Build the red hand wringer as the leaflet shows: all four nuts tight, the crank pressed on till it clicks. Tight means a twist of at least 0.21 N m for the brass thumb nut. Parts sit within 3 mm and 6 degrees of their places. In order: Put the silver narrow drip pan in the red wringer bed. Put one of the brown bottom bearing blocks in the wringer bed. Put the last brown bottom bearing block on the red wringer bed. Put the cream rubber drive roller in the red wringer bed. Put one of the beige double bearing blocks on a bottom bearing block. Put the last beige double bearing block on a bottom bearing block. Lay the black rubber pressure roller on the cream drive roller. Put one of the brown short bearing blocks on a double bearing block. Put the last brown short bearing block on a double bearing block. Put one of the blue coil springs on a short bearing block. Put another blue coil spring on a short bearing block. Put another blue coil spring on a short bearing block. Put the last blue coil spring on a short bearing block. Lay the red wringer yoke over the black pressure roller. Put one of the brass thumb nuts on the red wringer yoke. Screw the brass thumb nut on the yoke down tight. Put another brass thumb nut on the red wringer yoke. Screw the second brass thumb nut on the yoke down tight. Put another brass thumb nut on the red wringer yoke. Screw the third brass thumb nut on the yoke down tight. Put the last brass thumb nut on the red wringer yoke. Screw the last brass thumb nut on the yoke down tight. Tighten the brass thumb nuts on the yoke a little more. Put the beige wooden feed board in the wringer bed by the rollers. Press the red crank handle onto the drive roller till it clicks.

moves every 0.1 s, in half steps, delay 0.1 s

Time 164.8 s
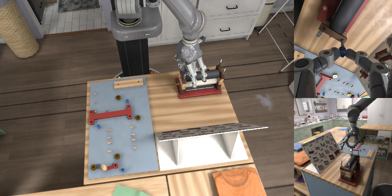C557 R537710423501600497561497421008t500483674i530595676m500514676r470595676e470593480

hold
R500500500498500501500
hold
R501500502
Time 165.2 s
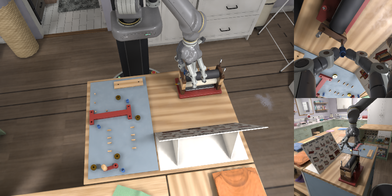C557 R537711423500600497561497421008t500482674i530595676m500514676r470595676e470593480

hold
R500508500
R500514500
R500514500
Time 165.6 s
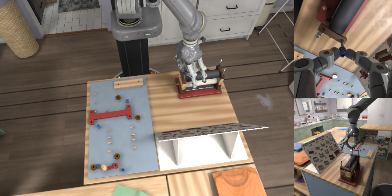C557 R537712423500600497561497421008t500482674i530595676m500514676r470595676e471593480

R500512500
R500508500
R500508500
R500508500
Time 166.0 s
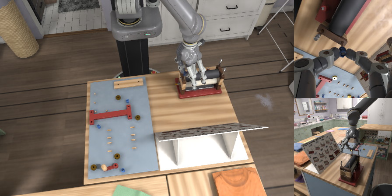C557 R537714423500600497561497421008t500482674i530595676m500514676r470595676e471594478

R500510500
R500518500
R500526500
R500528500
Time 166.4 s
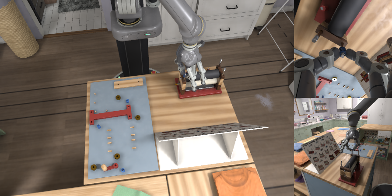C557 R538717423500600497561497421008t500482674i530595676m500514676r470595676e471595477

R500524500
R498518501
R498512501
hold
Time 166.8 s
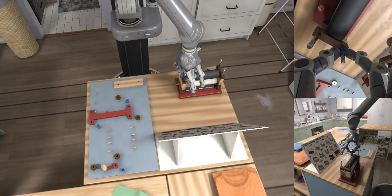C557 R537723423500600497561497421008t500482674i530595676m500514676r470595676e472596474

R500500500
hold
hold
Rt500510496m500483493
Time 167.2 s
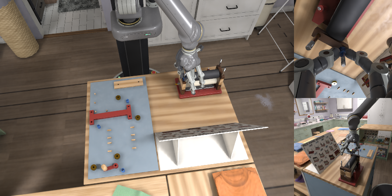C557 R537723423500600497561497421008t500482674i530595676m500514676r470595676e472596473

Rt500501500m500499500
Rt500499500m500501500
Rt500497500m500502500
Rt500496499m500503499
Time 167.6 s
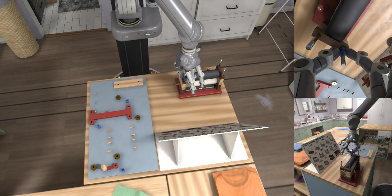C557 R537723423500600497561497421012t500481675i530595676m500516677r470595676e472596474

Rt500497500
Rt500498500i500502499m500503500r500502499
Rt500498501i500515492m500504501r500515492
Rt500497501i500520489r500520489
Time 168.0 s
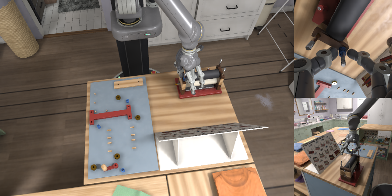C557 R537723423500600497561497421018t500478674i530596676m500519676r470596676e472596473

Ri500520488m500503501r500520488
Ri500515489m500502501r500516489
Ri500509492m500502501r500510492
Ri500505495r500506495
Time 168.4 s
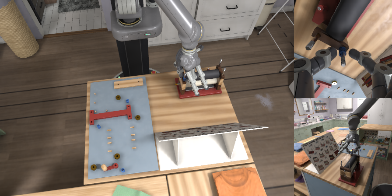C557 R537723423500600497561497421024t500476675i530620662m500522678r470620661e472596473

R500494500i500505496r500503497
R500482500t500499501i500503497r500502498
R501468502i500503497
R499454503i500505496
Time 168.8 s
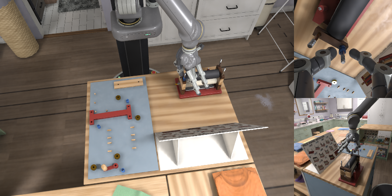C557 R538721423500600497561497421025t500475676i530619662m500523678r470624657e472596475

R498452501i500503497
R500460500
R499474498i500505496e490496507
Ri500507494e493500499
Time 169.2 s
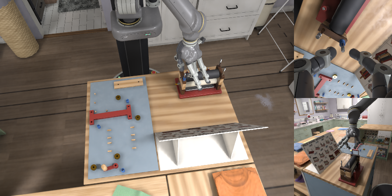C557 R537711423500600496561497421026t500474676i530617663m500523678r470625657e471593480

R500498500
hold
R500500500
R495488498500498500500t500497500m500503500
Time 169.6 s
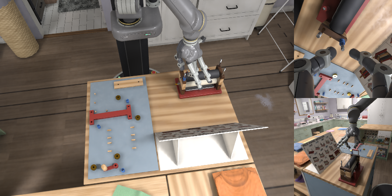C557 R538710423500600496561497421026t500474676i530624657m500523678r470625657e470593480

R490468498
R472464495500494500500m500503500
R446478491503488501500
R417506486503484501500
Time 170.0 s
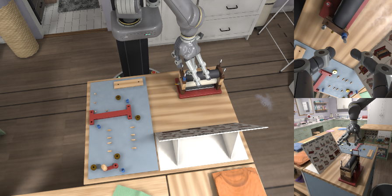C557 R533705422500600496564497423031t500472676i530625657m500526678r470625657e469591485

R399536483503482501500
R390556482503480501500
R388566479501478502500
R389570476501478502500
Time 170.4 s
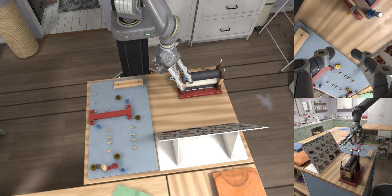C557 R510713419500600498575499434032t500471676i530625657m500527678r470625657e463589488

R389572476501478502500e454518463
R389572476501480502500
R388572479500480500500
R393568479500480500500
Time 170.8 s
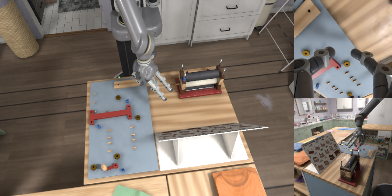C557 R485730414500600500585500448032t500471676i530625657m500527678r470625657e452593481

R396564482501480502500
R415552485501484502500
R441536489501488502500
R466518493499494503500
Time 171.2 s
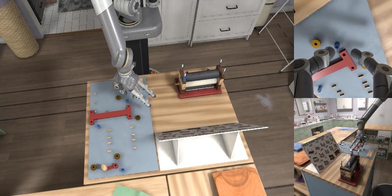C557 R465743411501600501592500460032t500471676i530625657m500527678r470625657e441600473

R488506497
hold
hold
hold
